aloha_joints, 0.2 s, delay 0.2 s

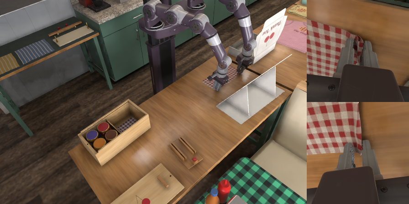R joints -17 92 -8 63 3 41 -77, 505 -42 22, -14 -1 -99, 99 3 -14, 17. L joints 2 78 15 61 0 35 90, 497 205 23, -14 0 -99, 99 3 -14, 17. Torso joints 854. Base. Camera 1223 -981 1092, -60 36 -71, 60 79 -10
[0.034, 1.353, 0.256, 1.063, -0.003, 0.609, 1.569, 0.18, -0.302, 1.606, -0.133, 1.092, 0.055, 0.711, -1.344, 0.18, 0.854, 0.000, 0.000, 0.000]

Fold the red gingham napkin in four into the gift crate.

[0.035, 1.392, 0.221, 1.000, -0.001, 0.645, 1.566, 0.36, -0.294, 1.656, -0.159, 0.994, 0.045, 0.767, -1.341, 0.36, 0.854, 0.000, 0.000, 0.000]
